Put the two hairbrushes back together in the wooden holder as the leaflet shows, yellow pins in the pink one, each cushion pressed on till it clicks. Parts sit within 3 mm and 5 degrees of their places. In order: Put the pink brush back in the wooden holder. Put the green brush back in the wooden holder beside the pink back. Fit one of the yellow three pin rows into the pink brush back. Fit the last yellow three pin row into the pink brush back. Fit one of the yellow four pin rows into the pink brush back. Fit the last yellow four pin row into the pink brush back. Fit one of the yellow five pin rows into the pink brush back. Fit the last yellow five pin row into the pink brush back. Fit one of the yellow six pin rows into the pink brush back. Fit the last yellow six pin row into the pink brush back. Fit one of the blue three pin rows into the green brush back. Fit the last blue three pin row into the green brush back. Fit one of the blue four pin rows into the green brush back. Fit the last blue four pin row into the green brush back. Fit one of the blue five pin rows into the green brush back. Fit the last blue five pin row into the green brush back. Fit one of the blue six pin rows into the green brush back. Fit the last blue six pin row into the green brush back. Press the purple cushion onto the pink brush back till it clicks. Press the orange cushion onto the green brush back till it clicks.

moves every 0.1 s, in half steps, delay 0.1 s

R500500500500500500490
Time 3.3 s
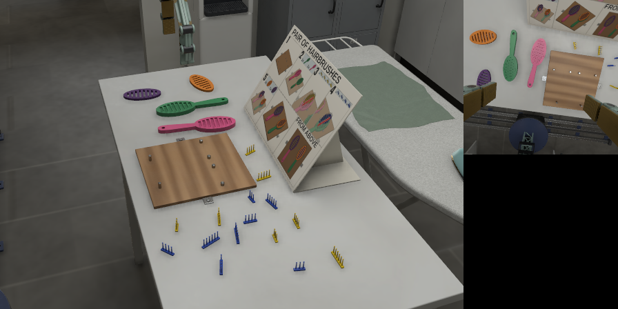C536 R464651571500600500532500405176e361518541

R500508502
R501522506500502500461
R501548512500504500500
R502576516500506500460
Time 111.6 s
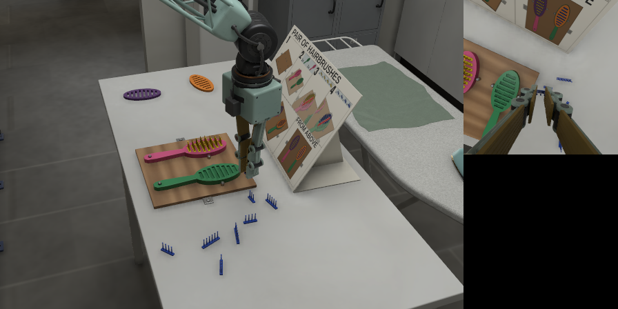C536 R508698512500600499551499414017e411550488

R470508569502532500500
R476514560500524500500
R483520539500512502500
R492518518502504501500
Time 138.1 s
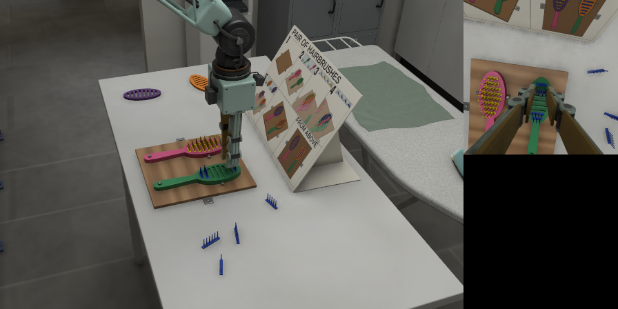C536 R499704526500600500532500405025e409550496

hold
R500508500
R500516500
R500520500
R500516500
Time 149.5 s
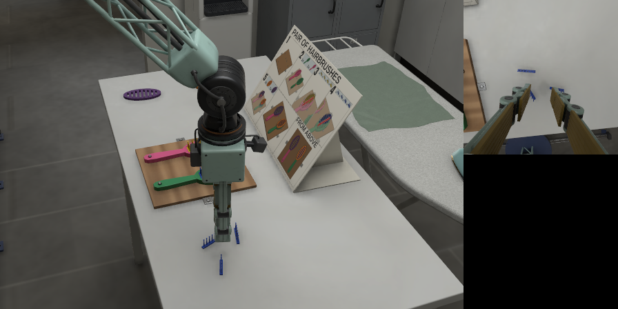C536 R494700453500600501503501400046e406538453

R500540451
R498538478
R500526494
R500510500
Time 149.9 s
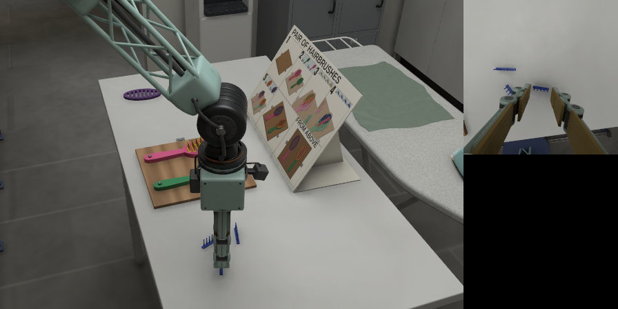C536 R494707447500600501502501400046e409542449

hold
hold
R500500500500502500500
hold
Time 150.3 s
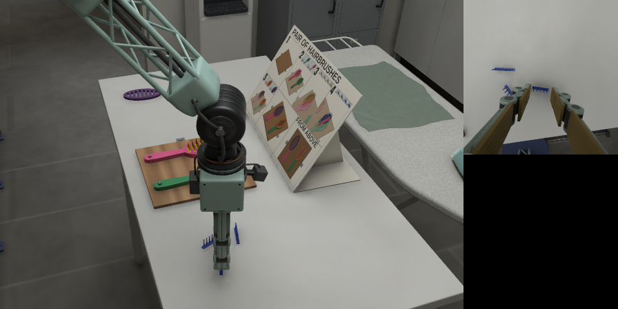C536 R494708447500600500501500400046e409542450

R500502500
R499510502
R499522502
R500526502
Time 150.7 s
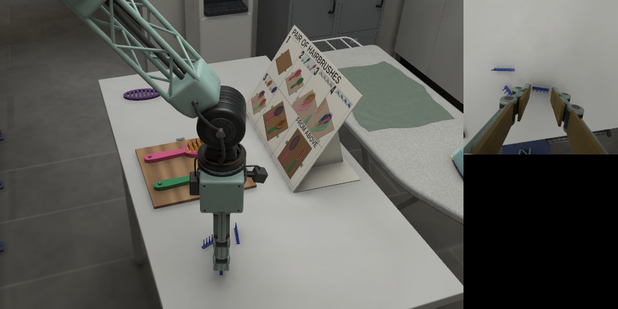C536 R494710447500600500501500400046e410543450

R500524500
R500516500
R500510500
R500504500
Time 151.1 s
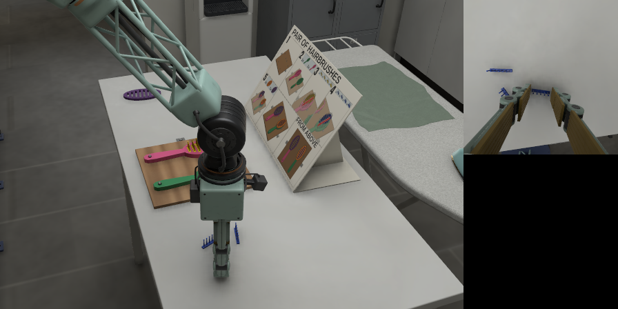C536 R494714447500600500501500400046e412545450

R500502500500500500460
R500502500500500500460
R500500500500500500460
R498500500500500500461
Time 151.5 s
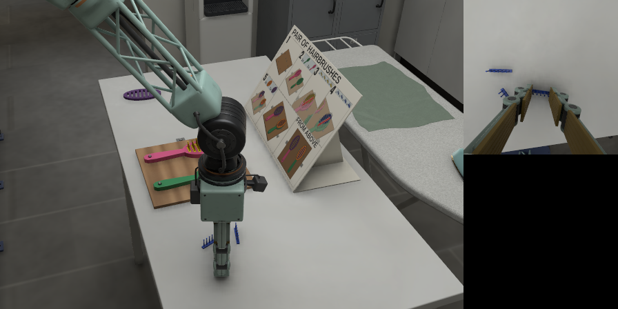C536 R494714447500600500501500400034e412545450

hold
hold
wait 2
R500486500
R500470502
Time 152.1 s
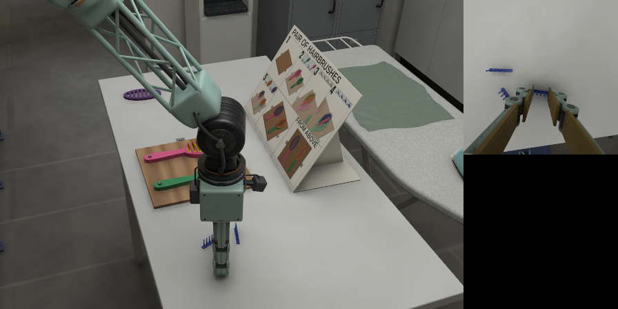C536 R494713447500600500501500400033e411545450

R500442508
R499428521
R495440553500496500500
R493468586500490500500
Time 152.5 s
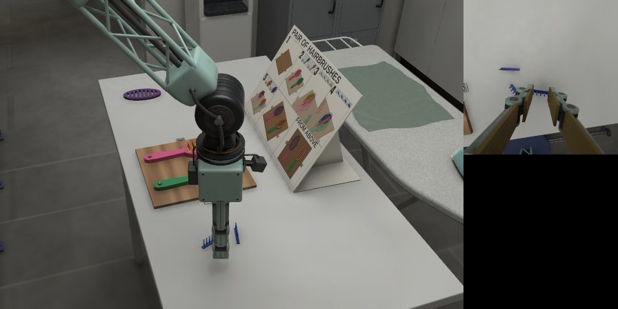C536 R494700452501600501502501400033e405537453

R491490603499486502500
R490496608499486502500
R490500606502486501500
R490502606502486501500
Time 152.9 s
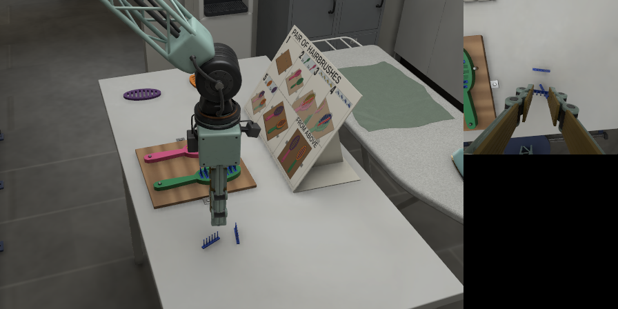C536 R491699474500600499512499401033e404536467

R490500606504486501500
R490500606502486500500
R490500606502486500500
R492500605502486500500
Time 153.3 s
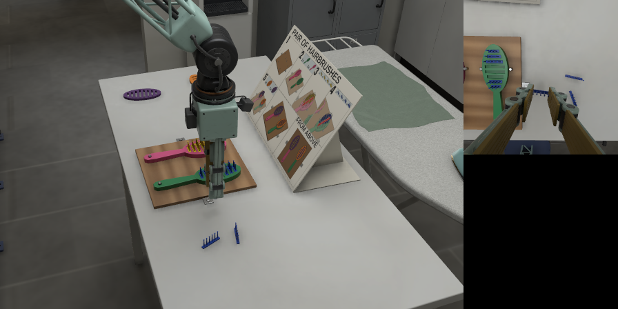C536 R489699497500600499522499403033e402537480

R491502601504486501500
R491504595504486501500
R494512580504490501500
R495520561502494500500
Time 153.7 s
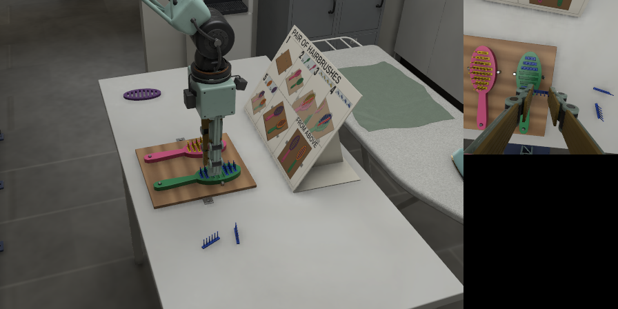C536 R487700517499600499531499405033e402539491

R496522534
R498520515
hold
hold
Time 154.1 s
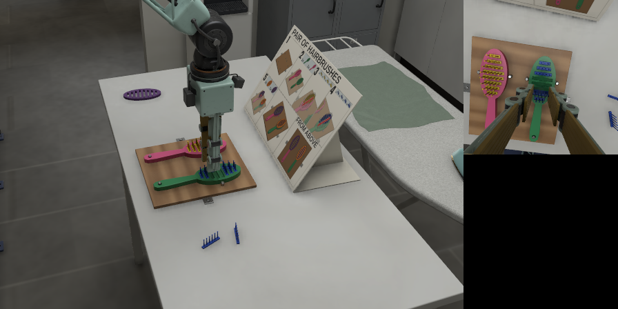C536 R487704522500600499532500405033e403542494

hold
R500500500
hold
hold
R500508500
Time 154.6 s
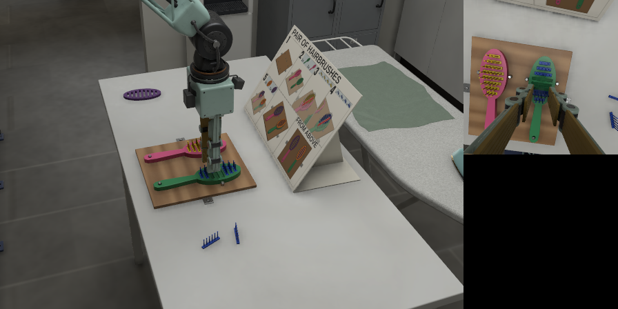C536 R487704522500600500532500405033e403542494

R500516500
R500520500
R500516500
R500510500
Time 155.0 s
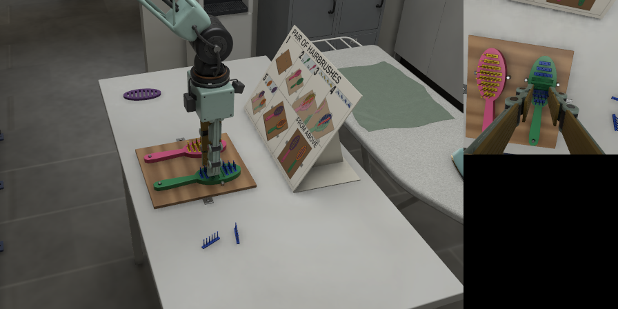C536 R487708522500600500532500405033e404543494

R500508500
R500508500
R500508500
R500506500
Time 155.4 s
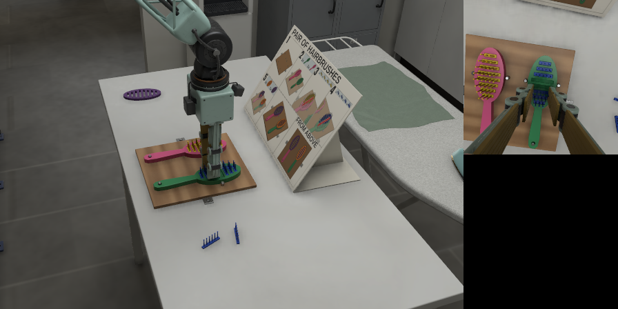C536 R487709522500600500532500405033e405544495

hold
hold
R500502500500500500516
hold
hold
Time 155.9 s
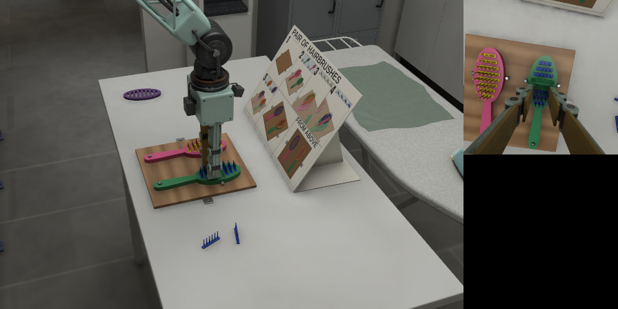C536 R486709522500600500532500405034e405544495

hold
R500500500
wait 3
R500486500
R500468498
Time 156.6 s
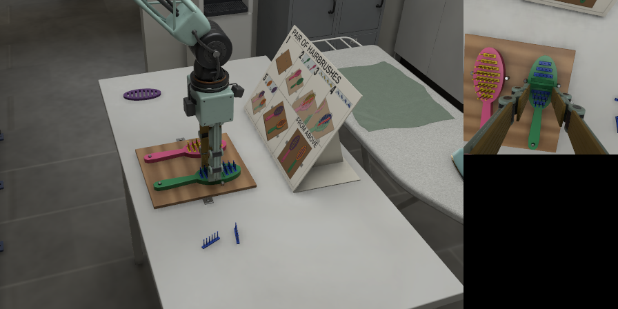C536 R486709522500600500532500405049e404544494

R501450487500502500500
R502446475500506500500
R500460461500518502500
R501478448500530502500
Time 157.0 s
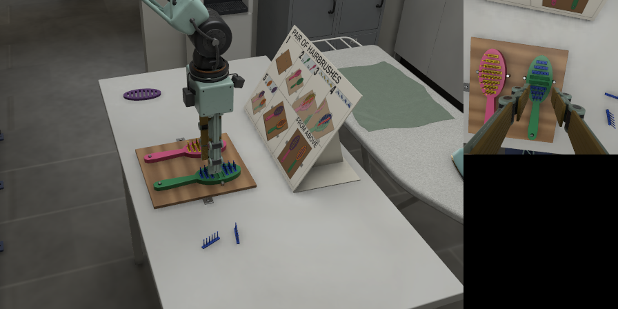C536 R487699518500600500529500404049e400538490

R502496442500538502500
R502502442500538500500
R500502442498538500500
R501500440498538500500
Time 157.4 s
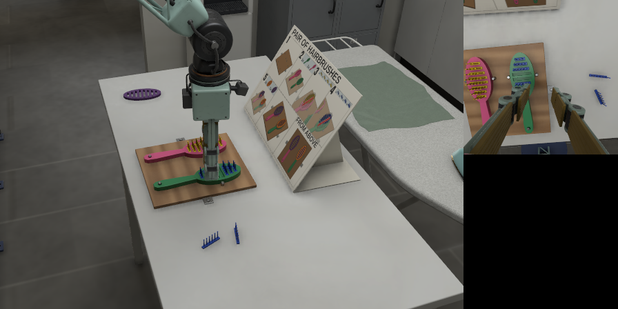C536 R487698506500600501502501400049e401536483

R501500440498538500500
R502500442500538500503
R500502442498536500503
R502502442498536500500
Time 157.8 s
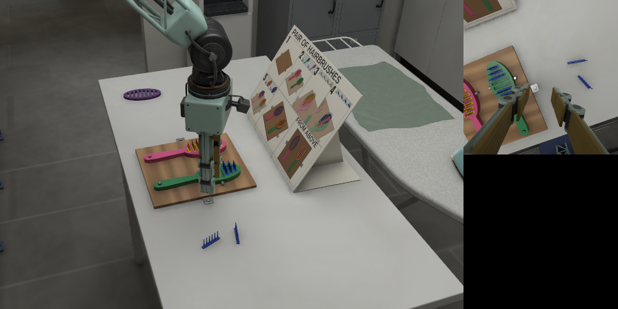C536 R487698494500600501474501403052e401535476

R502502442498538500500
R501502440498538500500
R500502442498538500500
R500502442498538500500
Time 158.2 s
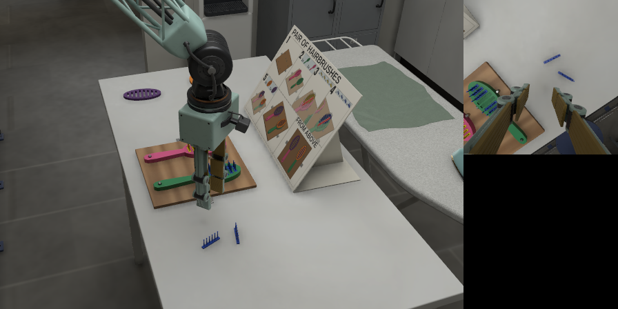C536 R488699481500600501448501414052e401534469

R502508444500536500500
R502514444500534500500
R500528452498526500500
R499538463498514500500
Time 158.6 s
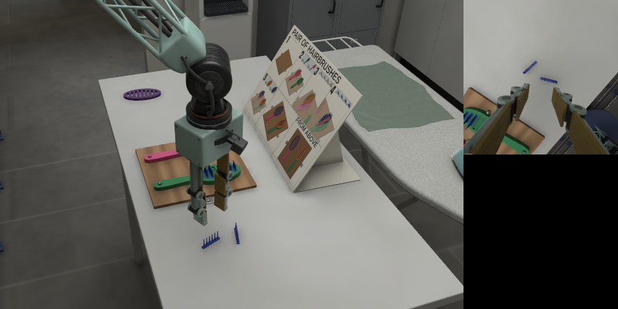C536 R488701469500600501428501431052e403535462

R501536479
R502526491498500499500
hold
R498504500
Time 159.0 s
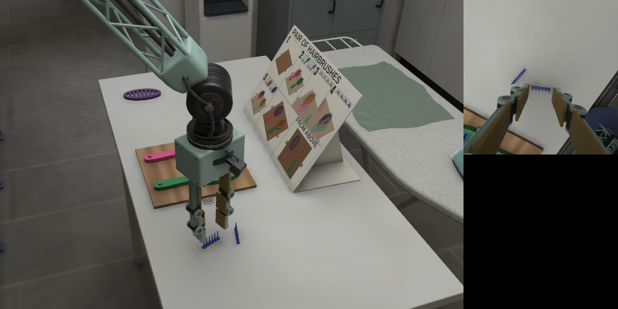C536 R488708465500600501425500434052e406539461

hold
R500500500
R500504500
R500512500500502500500
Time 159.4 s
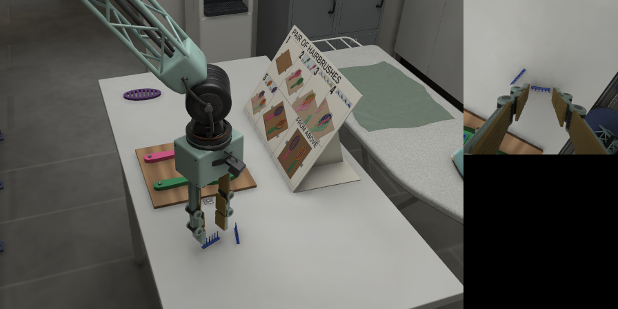C536 R488708465500600500425500434052e406538461

R500520500
R500524500
R500522500
R500518500
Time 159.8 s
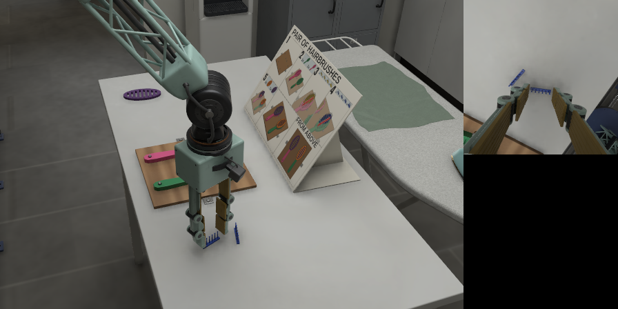C536 R488712465500600500425500434052e408541461

R500512500
hold
R500502500
R500500500500500500460
